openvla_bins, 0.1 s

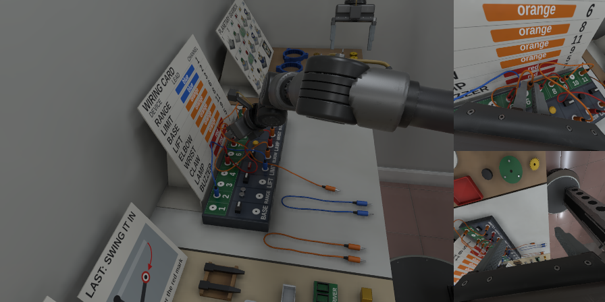R 388 -329 1151, -3 97 25, 97 8 -22, 100. L 12 -50 1056, -47 26 84, 68 -50 53, 11. Base. Camera 739, -8 -78 -63

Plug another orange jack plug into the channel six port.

128 128 128 128 128 128 232 128 133 133 128 128 128 0 128 128 128
